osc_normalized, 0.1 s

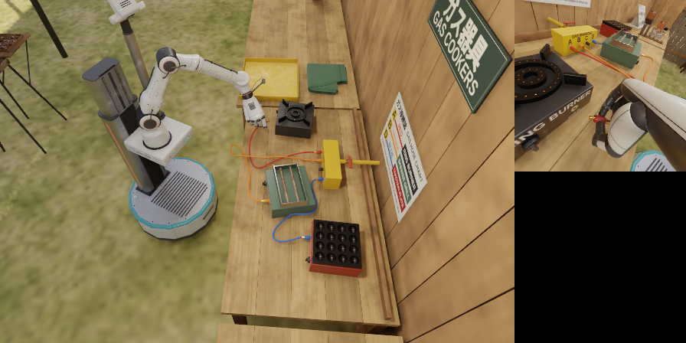R 579 376 860, 19 28 -94, 65 -75 -9, 1, tips 22 51 154, 26 82 156, 9 64 88, -14 61 79, -31 60 72. Base. Camera 1221 -848 2212, -30 52 -80, 88 47 -2

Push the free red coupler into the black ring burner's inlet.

[-0.002, 0.023, -0.003, -0.018, -0.016, -0.108, 1.00, 0.007, 0.001, 0.001, 0.000, 0.000, 0.000, 0.000, 0.000, 0.000, 0.000, 0.000, 0.000, 0.000, 0.000, 0.000, 0.000, 0.000, 0.000]
